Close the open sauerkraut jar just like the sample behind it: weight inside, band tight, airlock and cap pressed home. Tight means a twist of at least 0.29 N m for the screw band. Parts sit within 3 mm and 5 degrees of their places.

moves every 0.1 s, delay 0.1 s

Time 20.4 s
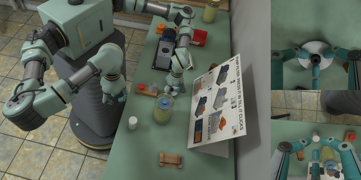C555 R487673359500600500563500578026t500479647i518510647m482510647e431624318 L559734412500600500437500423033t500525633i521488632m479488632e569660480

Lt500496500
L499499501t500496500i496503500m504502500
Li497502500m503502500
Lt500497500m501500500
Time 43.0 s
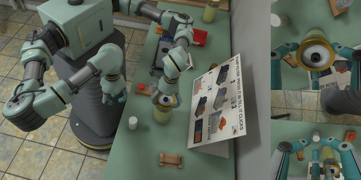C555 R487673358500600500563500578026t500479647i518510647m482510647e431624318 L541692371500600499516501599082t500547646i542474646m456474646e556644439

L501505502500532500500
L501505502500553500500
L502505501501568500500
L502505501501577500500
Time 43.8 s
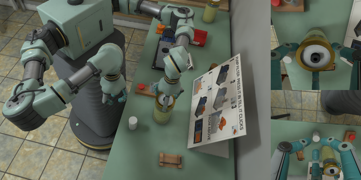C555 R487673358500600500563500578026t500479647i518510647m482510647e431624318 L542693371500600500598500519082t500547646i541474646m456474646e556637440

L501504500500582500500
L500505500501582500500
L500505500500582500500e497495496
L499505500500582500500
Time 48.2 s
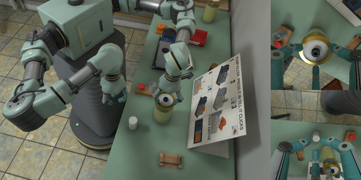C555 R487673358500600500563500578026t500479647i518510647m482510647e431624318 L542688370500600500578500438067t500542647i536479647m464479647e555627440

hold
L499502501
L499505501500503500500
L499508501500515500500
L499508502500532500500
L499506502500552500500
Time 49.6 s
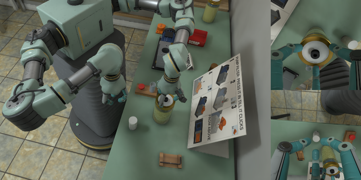C555 R486673358500600500563500578026t500479647i518510647m482510647e431624318 L541690370501600501440501420068t500542647i536478646m464480646e553623439

L501512502500581501500i501501502
L501513502500573501500i502501502
L501514502500563501500m500497502
L500514502500552502500i503500502
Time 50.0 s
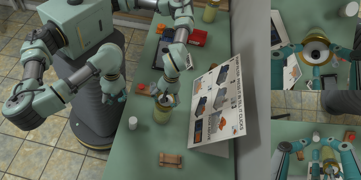C555 R486673358500600500563500578026t500479647i518510647m482510647e431624318 L542690370502600500400502495067t500542647i535480646m463479646e552621439

L500514502501543502500
L500514502501535502500
L500514502501528502500i504500502m502495502
L500514502501520502500i506502502m502493502
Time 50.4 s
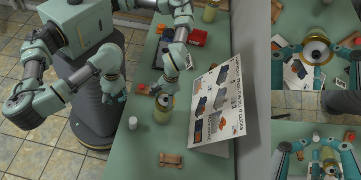C555 R486673359500600500563500578026t500479647i518510647m482510647e431624318 L542690370502600499410502544067t500542647i534477646m461483646e552620439

Li506503502m502493503
Lm502492503
Lm502490503
L498514501i506505502m502489502
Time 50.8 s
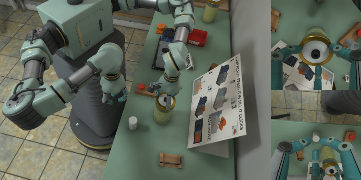C555 R486673359500600500563500578026t500479647i518510647m482510647e431624318 L542690370502600498418503557068t500542647i534474646m461485646e552619439

Li507506502m502488502
L498513501502497503500m503487502
L498513501502488503500i507507502m503486502
L498509501502482503500i507508502m503486502
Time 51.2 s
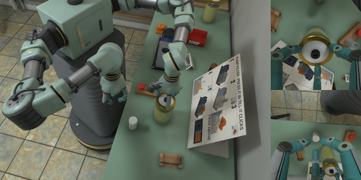C555 R486673359500600500563500578026t500479647i518510647m482510647e431624318 L542690370502600498418503556068t500542647i534475647m462484646e552619439

L498505501501483502500i508508501m504485501
L499500501501488502500i507507501m503487501
L499497501
L499491501t500492500i493505500m507505500
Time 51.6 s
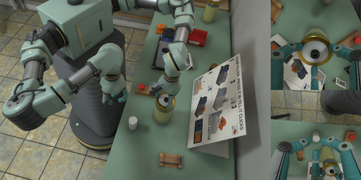C555 R487673358500600500563500578026t500479647i518510647m482510647e431624318 L542689370502600500408502539069t500542647i538481647m466473647e552619439

L498484502500501501500t500497500i494499499m501510499
L496478511500506501500t500489497i482504495m512518495
L492478525500512500500t500480493i473512489m524520489
L487484542500519500500t500497500i498500500m501503500
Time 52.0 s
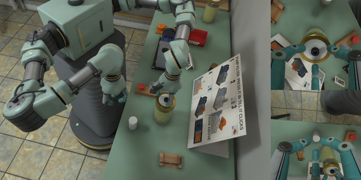C555 R487673358500600500563500577026t500479647i518510647m482510647e431624318 L541685371501600500409501541049t500534645i527485645m473483645e552617440

L484493556500524500500t500500502i503498503m497499503
L482503565500527501500t500500502i500500502m500500502
L481512569501529501500t500501501i503498502m496498502
L481522565501529501500t500501501
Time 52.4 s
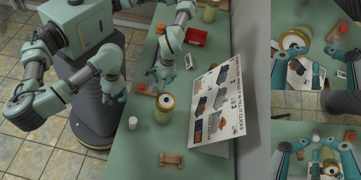C555 R487673358500600500563500578026t500479647i518510647m482510647e431624318 L537683388501600499422501563036t500528645i522487645m478487645e557613452

L483534558501529500500i505497502
L486541545501526500500
L490543530501522500500
L494536516500515501500
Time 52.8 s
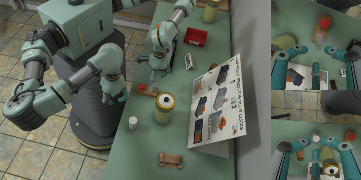C555 R487673358500600500563500578026t500479647i518510647m482510647e431624318 L532694405501600500445501584044t500530647i526485647m474485646e563616465

L497526507
L498515503500503500500
L499507501
hold
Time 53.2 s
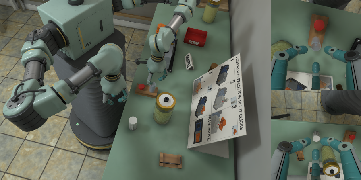C555 R487673358500600500563500578026t500479647i518510647m482510647e431624318 L531703408500600500454500589044t500530647i526485647m474485646e565622466

L499500501500500500500
hold
hold
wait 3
L499499500
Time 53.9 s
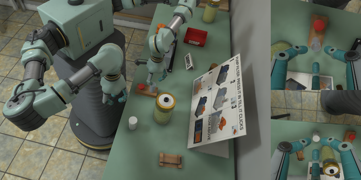C555 R487673358500600500563500578026t500479647i518510647m482510647e431624318 L531703408500600500454500589044t500530647i526485647m474485646e565622465

hold
hold
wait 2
L499506501
L498515501
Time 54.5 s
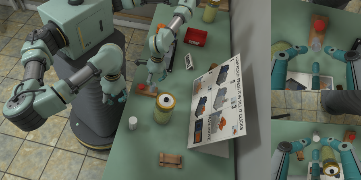C555 R487673358500600500563500578026t500479647i518510647m482510647e431624318 L531703408500600500454500589044t500530647i526485647m474485646e565622465

L498528501
L499536501
L500537502
L500531501t500496500i496502500m503502500
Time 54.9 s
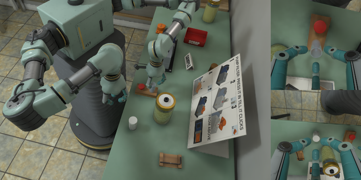C555 R487673358500600500563500578026t500479647i518510647m482510647e431624318 L531712407500600500454500589044t500530647i526485647m474485646e566627463

L499521501t500495500m504502500
L499513501t500495500i496503500m504502500
Lt500495500i496503500m504502500
Lt500495500i496503500m504502500
